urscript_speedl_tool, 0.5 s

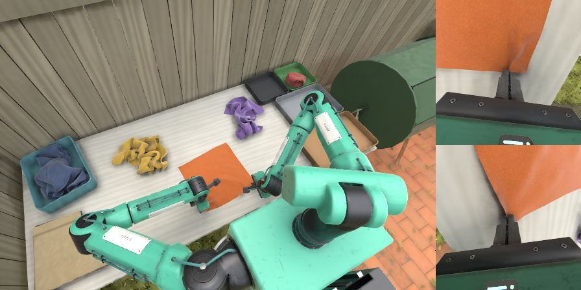R 196 1044 436, -17 90 39, -40 -43 81, 2. L -59 1043 330, 0 100 0, 45 0 -90, 2. Base. Camera 1067, 2 85 53, 100 -2 0

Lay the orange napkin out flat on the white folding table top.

speedl(in_tool([-0.002, -0.007, 0.002, 0.02, 0.02, 0.01]), a=5) # right
rq_move(253) # right
speedl(in_tool([0.001, 0.003, 0.006, 0.00, 0.00, 0.00]), a=5) # left
rq_move(245) # left
set_base([0.000, 0.000, 0.000])
